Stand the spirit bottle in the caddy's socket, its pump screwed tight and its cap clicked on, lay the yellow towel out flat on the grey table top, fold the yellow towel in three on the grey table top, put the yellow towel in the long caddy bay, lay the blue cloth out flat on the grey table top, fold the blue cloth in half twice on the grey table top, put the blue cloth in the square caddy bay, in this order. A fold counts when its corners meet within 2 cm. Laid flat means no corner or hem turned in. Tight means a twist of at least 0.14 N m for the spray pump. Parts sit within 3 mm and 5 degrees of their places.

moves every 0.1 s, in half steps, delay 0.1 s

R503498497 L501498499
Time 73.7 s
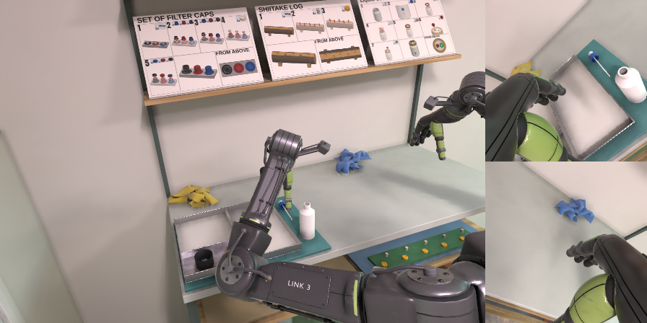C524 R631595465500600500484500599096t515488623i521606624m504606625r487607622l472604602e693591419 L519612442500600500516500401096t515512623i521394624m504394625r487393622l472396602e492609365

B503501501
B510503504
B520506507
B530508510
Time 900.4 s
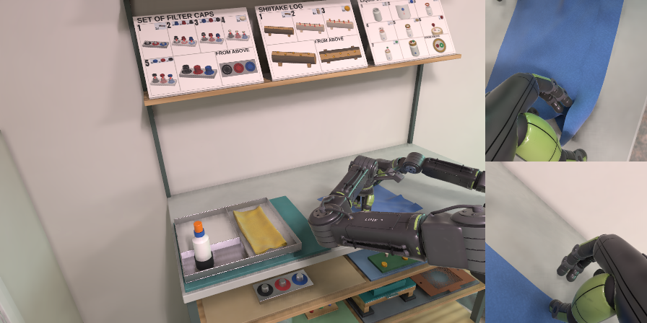C524 R627666551480592535454460580031t515524625i524570625m506570625r490540566l479539559e704634463 L596664480489595472464469412058t515490624i524417625m506417625r490460566l479461560e546619412

L492500474
L491500473500498500500
Rt499497500 L492498472500498500500
L492496474500498500500
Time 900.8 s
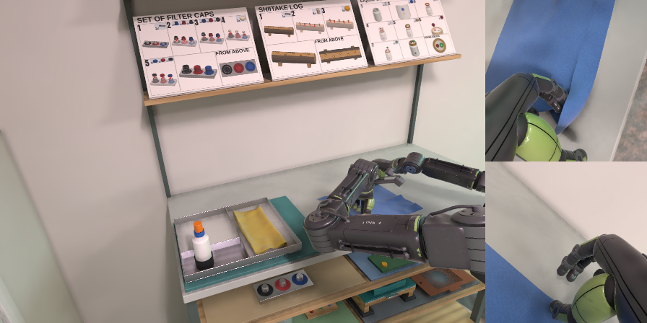C524 R627666551480592535454460580031t515523624i524570625m506570625r490540566l479539559e704634463 L594665474489595471466469411058t515490624i524417625m506417625r490460566l479461560e542619408

L492498474500496500500
L492498474
L491498473500498500500
L489498474500498500500
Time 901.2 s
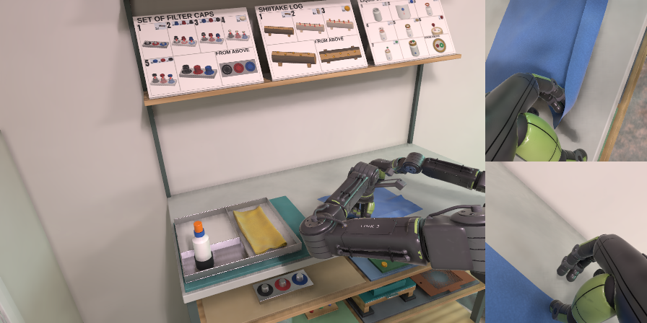C524 R627666551480592535454460580031t515523624i524570625m506570625r490540566l479539559e704634463 L592664469490595471468470410058t515490624i524417625m506417625r490460566l479461560e539620404

L490500476
Rt500497501 L490500476500498500500
L492498474500496500500
L493498473
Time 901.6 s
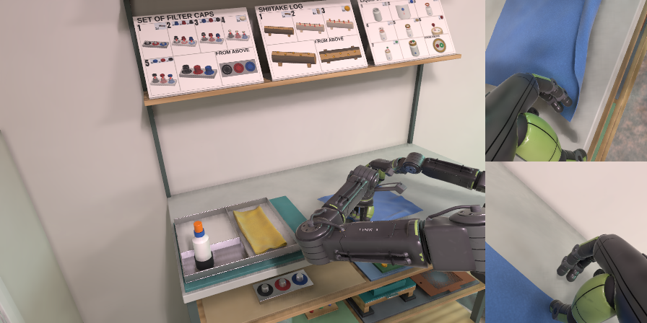C524 R627666551480592535454460580031t515523624i524570625m506570625r490540566l479539559e704634463 L589665464490595472469470410058t515490624i524417625m506417625r490460566l479461560e536620399

L493498473497496500500
L492498474
L493498476500498500500
L495498477500496500500
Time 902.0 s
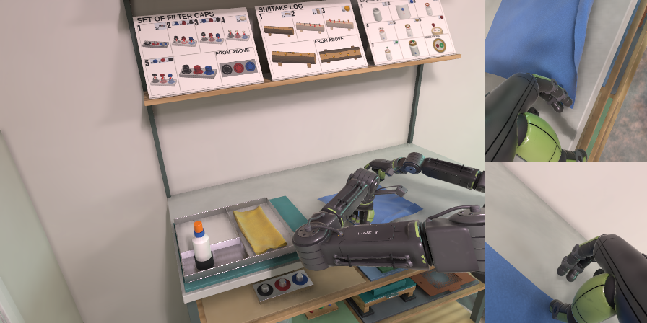C524 R627666551480592535454460580031t515524624i524570625m506570625r490540566l479539559e704634463 L587665458491595470472469409058t515490624i524417625m506417625r490460566l479461560e533620395

L496498482
L496498487
L499498493
hold
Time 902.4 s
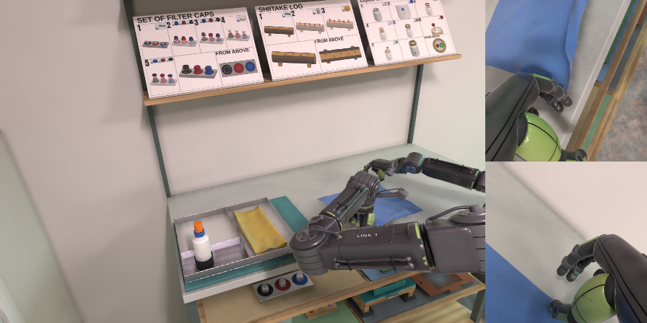C524 R627666551480592535454460580031t515524624i524570625m506570625r490540566l479539559e704634463 L586665454492595470474469409058t515490624i524417625m506417625r490460566l479461560e531619391

hold
L504488504501498501500
L507478510501496501500
Rt500497501 L514472517500494500500
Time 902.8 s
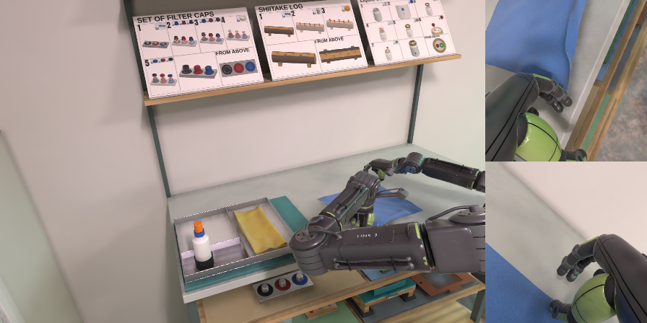C524 R627666551480592535454460580031t515524624i524570625m506570625r490540566l479539559e704634463 L586664454492595471474469408058t515490624i524417625m506417625r490460566l479461560e531619392

L519470526500494500500
L525476532500494503500
L529484536499492501500
L536490540500490500500e530494549
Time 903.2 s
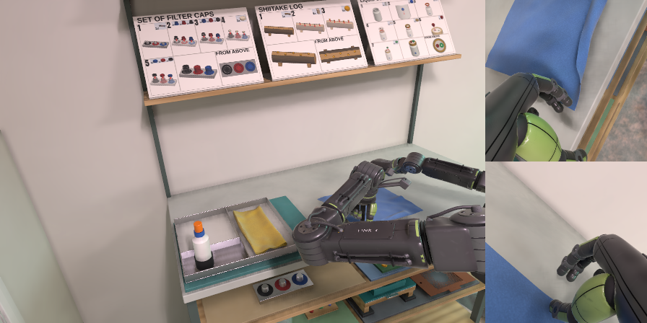C524 R627666551480592535454460580031t515524625i524570625m506570625r490540566l479539559e704634463 L590659460492595470478469407058t515490624i524417625m506417625r490460566l479461560e535618399

L542492543500490500500
Rt500497500 L543492545501492501500
L542492543503492500500
L540494542501492499500
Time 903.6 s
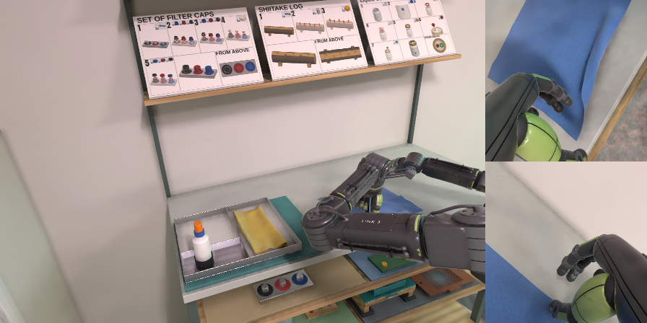C524 R627666551480592535454460580031t515524625i524570625m506570625r490540566l479539559e704634463 L598657469494595469485469406058t515490624i524417625m506417625r490460566l479461560e542617409

L540500539500490500500
L542506537501490501500
L542512535501490501500
L536520526501490499500
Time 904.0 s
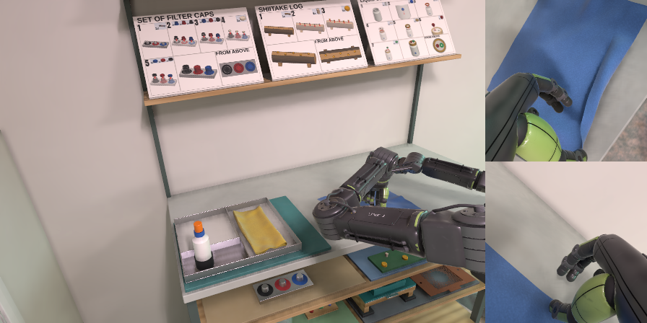C524 R627666551480592535454460580031t515524624i524570625m506570625r490540566l479539559e704634463 L607657478496595469491469405058t515490624i524417625m506417625r490460566l479461560e551617418

L529526519501492499500
L520526506
L513522496
Rt499497500 L504514493
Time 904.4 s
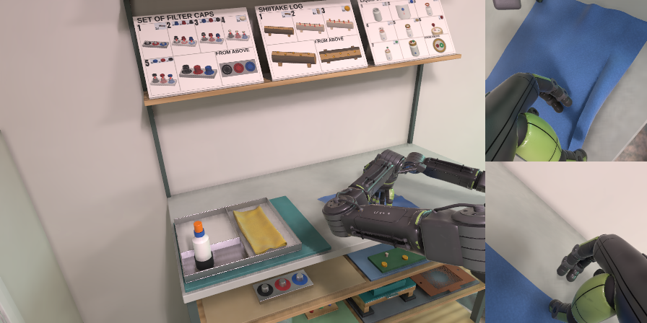C524 R627666551480592535454460580031t515524624i524570625m506570625r490540566l479539559e704634463 L614662483499595469496469405058t515490624i524417625m506417625r490460566l479461560e558620422

hold
hold
hold
hold
hold
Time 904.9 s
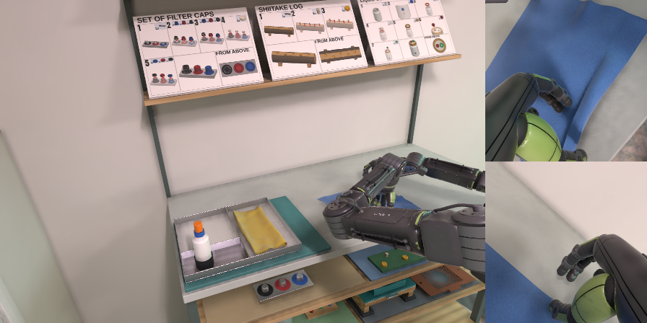C524 R627666551480592535454460580031t515524624i524570625m506570625r490540566l479539559e704634463 L614664482499595469496469405058t515490624i524417625m506417625r490460566l479461560e558621421

hold
Rt499498501
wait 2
Rt499497500
hold
L501498496
L506498492
L510498487
L516500485
L519500485
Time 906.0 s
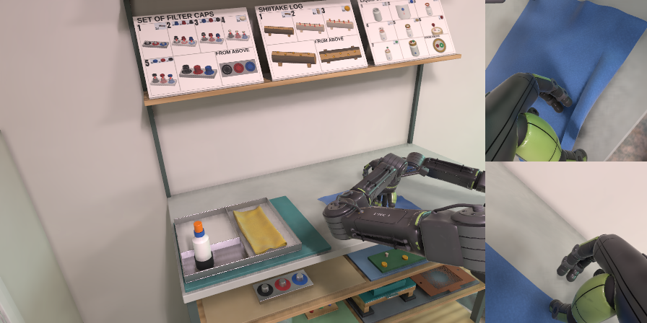C524 R627666551480592535454460580031t515524624i524570625m506570625r490540566l479539559e704634463 L615664481499595469496469405058t515490624i524417625m506417625r490460566l479461560e558621421

L520500483
L523498486
L523498492
L524498493e514494512
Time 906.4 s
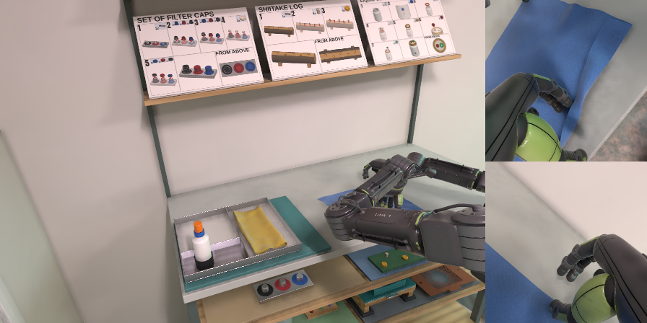C524 R627666551480592535454460580031t515524624i524570625m506570625r490540566l479539559e704634463 L619665478499595470496470405058t515490624i524417625m506417625r490460566l479461560e559622422

L527500496500502500500
L528498498
L528498500500502500500
Rt498498501 L528498500
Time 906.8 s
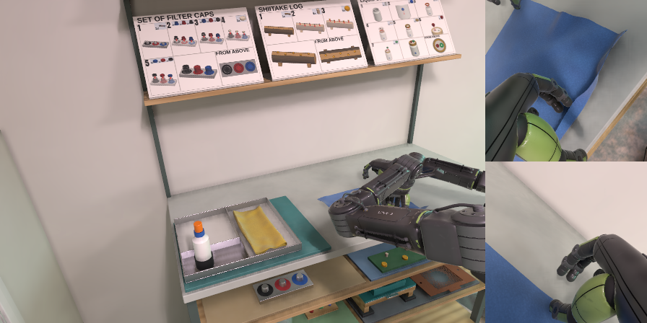C524 R627666551480592535454460580031t515524624i524570625m506570625r490540566l479539559e704634463 L625665477498595469495469405058t515490624i524417625m506417625r490460566l479461560e563622424

L530500499500502500500
L528500498
L528500498500502500500
Rt499497500 L528500498
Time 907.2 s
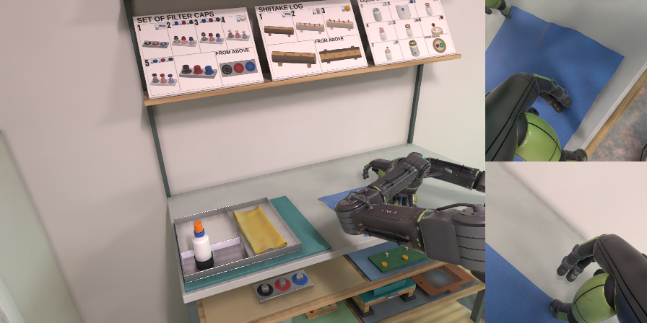C524 R627666551480592535454460580031t515524625i524570625m506570625r490540566l479539559e704634463 L631665478498595469494469405058t515490624i524417625m506417625r490460566l479461560e567622427

L528498498500502500500
L528498498500502500500
L528498498
L527498496500502500500
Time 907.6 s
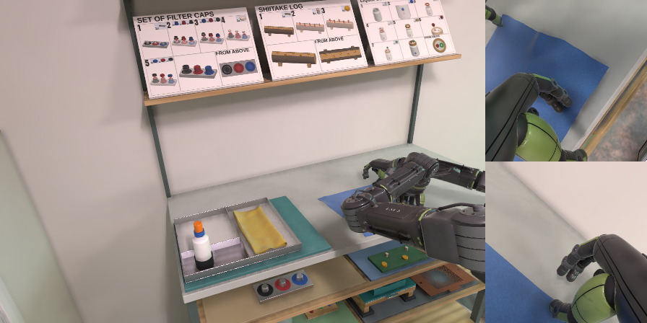C524 R627666551480592534454460580031t515524624i524570625m506570625r490540566l479539559e704634463 L638665477497595469493469405058t515490624i524417625m506417625r490460566l479461560e572622429

L527496493501504499500
L526496495
L527498493500502500500
Rt500496501 L527500493
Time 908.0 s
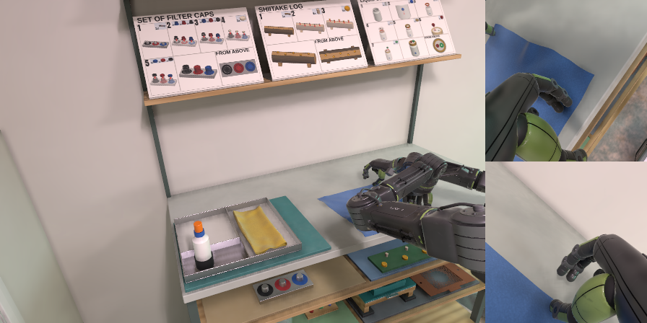C524 R627666551480592534454460580031t515524624i524570625m506570625r490540566l479539559e704634463 L644665477497595470491469405058t515490624i524417625m506417625r490460566l479461560e577622430

L527498493
Rt500496500 L524498490
L523498489
L521498488e513494507
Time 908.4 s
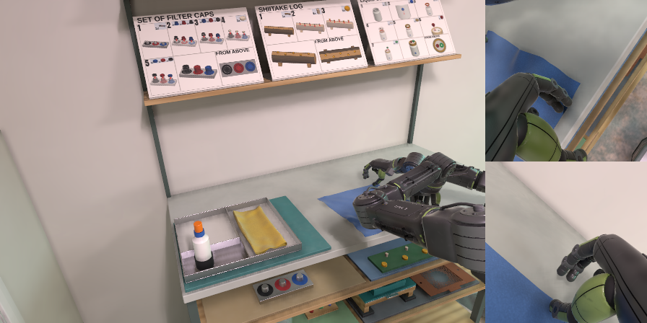C524 R627666551480592535454460580031t515524625i524570625m506570625r490540566l479539559e704634463 L649665476497595469491469405058t515490624i524417625m506417625r490460566l479461560e581623431

L520496486
L519496488e507486507
Rt499496501 L514498489500502500500
L507500493e501486504
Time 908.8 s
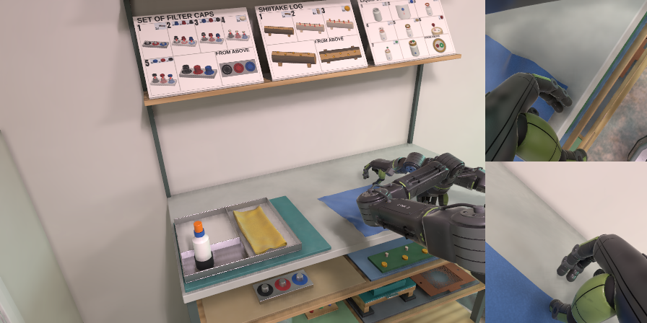C524 R628666551480592535454460580031t515524624i524570625m506570625r490540566l479539559e704635463 L654665473497595469491469405058t515490624i524417625m506417625r490460566l479461560e584621433

hold
hold
hold
L497488506
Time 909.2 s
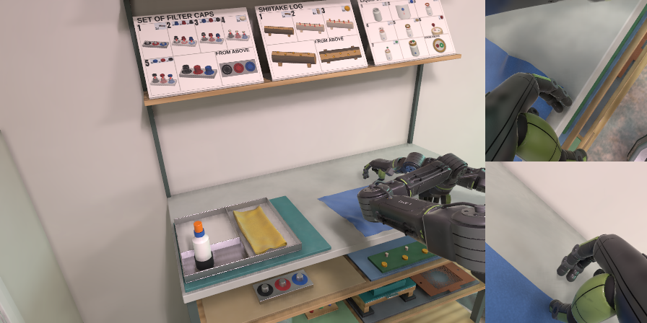C524 R627666551480592535454460580031t515524624i524570625m506570625r490540566l479539559e704634463 L655665473496595469490469405058t515490624i524417625m506417625r490460566l479461560e584619433

Rt499497501 L494482514501500499500e497476508
L493484524e496464510
L487488529e496462510
L487494532e498466507
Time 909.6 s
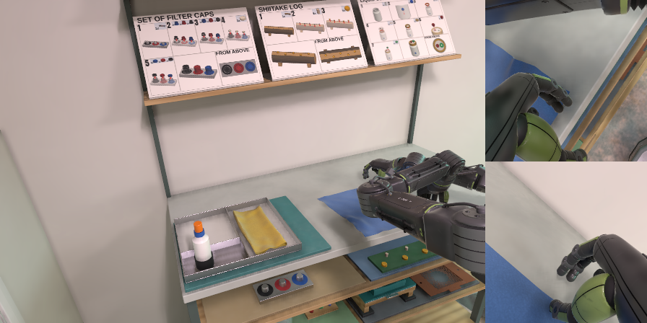C524 R627666551480592535454460580031t515524625i524570625m506570625r490540566l479539559e704635463 L654663476497595470490469405058t515490624i524417625m506417625r490460566l479461560e584615435

Rt500497500 L487502529
L491510520
L493518507
L496512501
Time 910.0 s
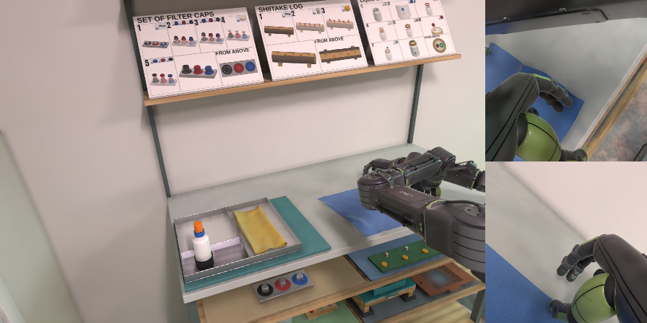C524 R627666551480592534454460580031t515524625i524570625m506570625r490540566l479539559e704634463 L652664482497595469490469405058t515490624i524417625m506417625r490460566l479461560e584611436

hold
hold
L499498496
hold
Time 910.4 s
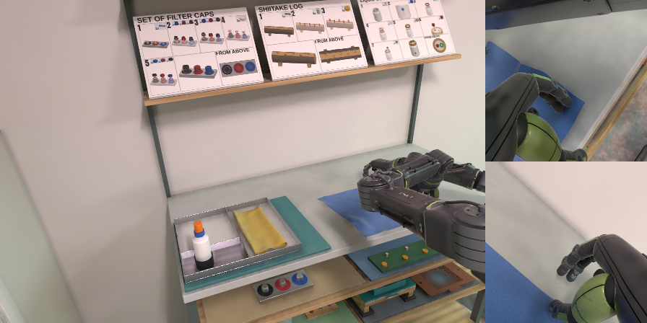C524 R627666551480592534454460580031t515524624i524570625m506570625r490540566l479539559e704634463 L652665483497595470490469405058t515490624i524417625m506417625r490460566l479461560e584612435

hold
hold
L499500499
hold
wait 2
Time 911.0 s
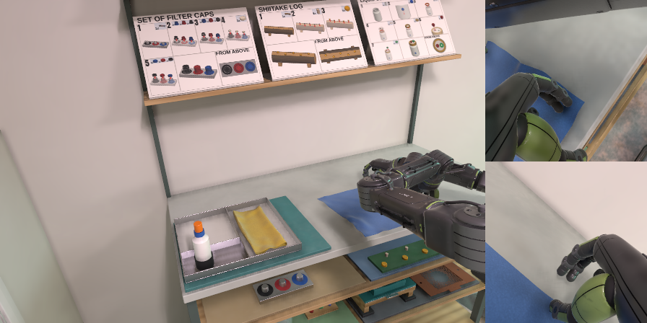C524 R627666551480592535454460580031t515524624i524570625m506570625r490540566l479539559e704634463 L652666483497595470490469405058t515490624i524417625m506417625r490460566l479461560e584612435

L499500496
L497500494
L496500490
L496500487
L495500486
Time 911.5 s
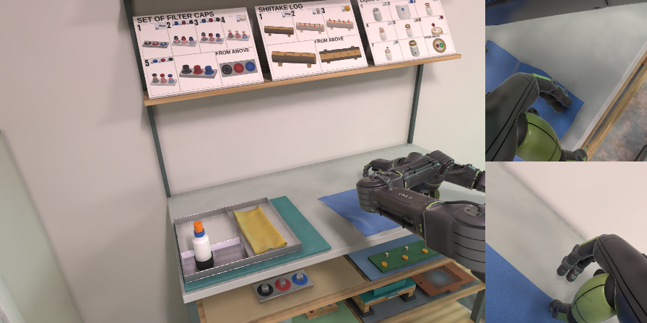C524 R627666551480592535454460580031t515524624i524570625m506570625r490540566l479539559e704634463 L651666482497595470490470405058t515490624i524417625m506417625r490460566l479461560e583612435

Rt500496500 L493500484
L495500486
L496500487
L497500491i500500501
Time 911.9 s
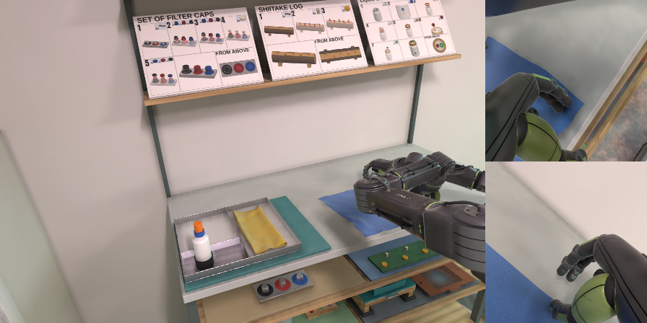C524 R627666551480592535454460580031t515524624i524570625m506570625r490540566l479539559e704634463 L650666479497595470490470405058t515490624i524417625m506417625r490460566l479461560e581613434

hold
hold
Rt500497501
L497490497
L496476496
